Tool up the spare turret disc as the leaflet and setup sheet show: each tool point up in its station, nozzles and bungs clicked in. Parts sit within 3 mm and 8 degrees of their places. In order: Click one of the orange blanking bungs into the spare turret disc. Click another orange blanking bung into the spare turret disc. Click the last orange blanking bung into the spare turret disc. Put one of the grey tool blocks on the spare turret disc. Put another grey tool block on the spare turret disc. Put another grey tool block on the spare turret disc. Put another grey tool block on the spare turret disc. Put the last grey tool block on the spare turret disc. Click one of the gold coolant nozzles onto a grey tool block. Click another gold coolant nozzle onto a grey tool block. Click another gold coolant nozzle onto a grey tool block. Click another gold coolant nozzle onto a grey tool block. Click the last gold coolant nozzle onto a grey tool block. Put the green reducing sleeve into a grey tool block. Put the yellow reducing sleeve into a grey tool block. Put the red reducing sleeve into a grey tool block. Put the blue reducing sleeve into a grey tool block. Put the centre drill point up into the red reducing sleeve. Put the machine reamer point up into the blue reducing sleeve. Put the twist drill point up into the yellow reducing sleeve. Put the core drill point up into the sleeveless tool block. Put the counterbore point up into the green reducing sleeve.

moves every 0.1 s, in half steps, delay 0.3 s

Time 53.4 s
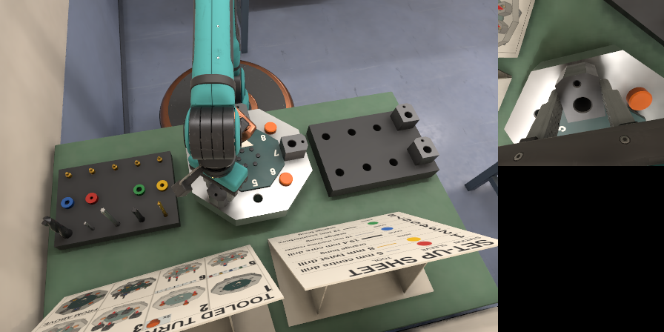C562 R491670324500600500416500554046

hold
hold
R501492502
R500480500
R510464502498498501500
R526448507
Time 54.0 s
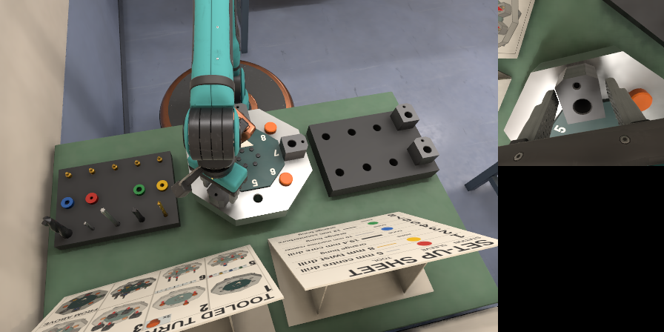C562 R491670324500600500416500554060

R561448518500494500500
R597462525500490500500
R626480532500482500500
R641492538500476500500
R644500541502472499500
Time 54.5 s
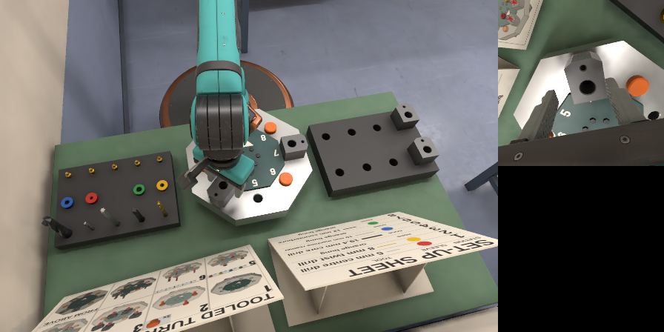C562 R498662325500600500415500552060

R641508541500472497500
R638510538500472497500
R637506539500472497500
R639502539502470499500
R641500541502470499500
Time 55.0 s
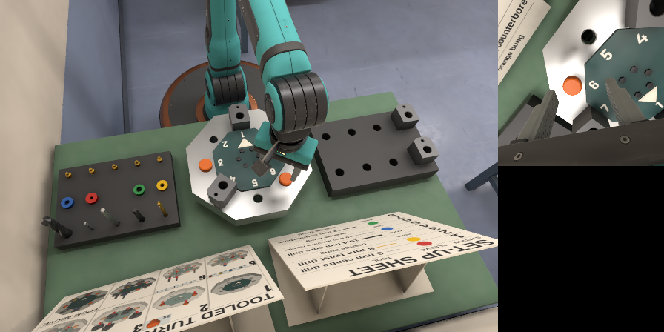C562 R529661334499600500406499535060

R639502539500470497500
R637504539500472497500
R635506540500472497500
R639508539499470498500
R641508538499470498500
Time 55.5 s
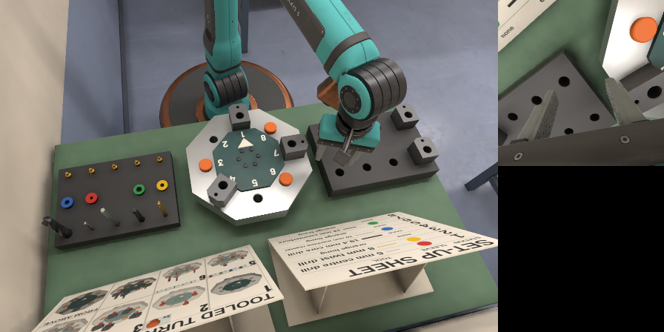C562 R561662343499600500401499513060

R641506538502470499500
R637508536502472499500
R636510534502476499500
R623514532500482497500
R604518530500488497500
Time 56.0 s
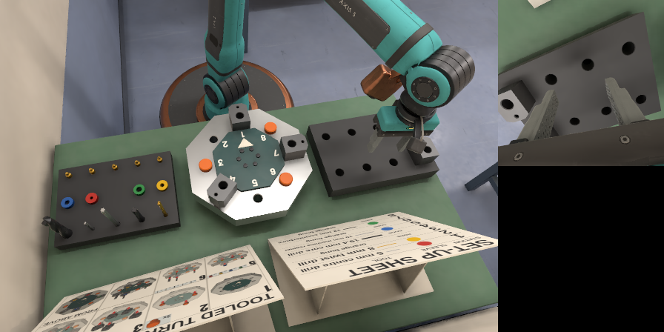C562 R593664352499600500401499490060

R573520521500492497500
R543520512
R519518505
hold
hold
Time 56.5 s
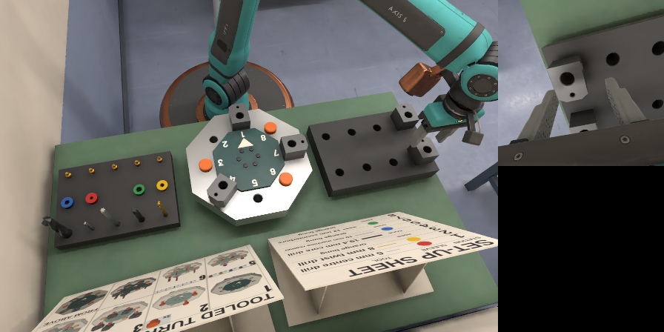C562 R617668358499600500402499478060

hold
R500518503
R500538503
R501546502
R500536500
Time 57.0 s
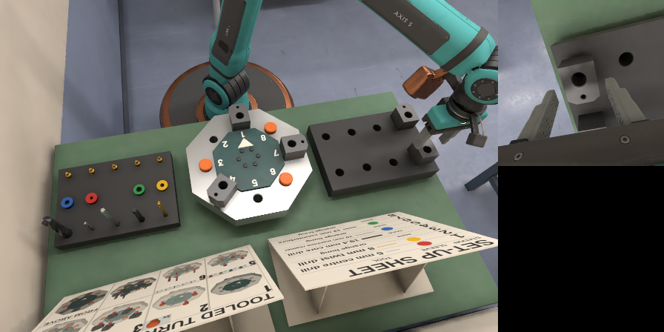C562 R618671358500600500402500478060

R498520501
R498508501500500500460
R498502501500500500460
R498500501500500500460
R498498501500500500490
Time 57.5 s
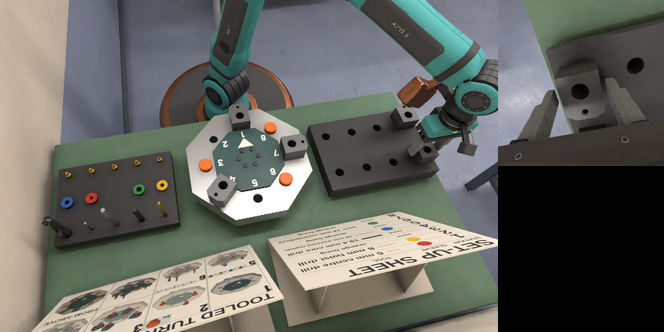C562 R619678358500600500402500478052

R498496501500500500490
R498486501500500500490
R498470501
R498444501
R496422501
R489404499499502498500
R472406494500508500500
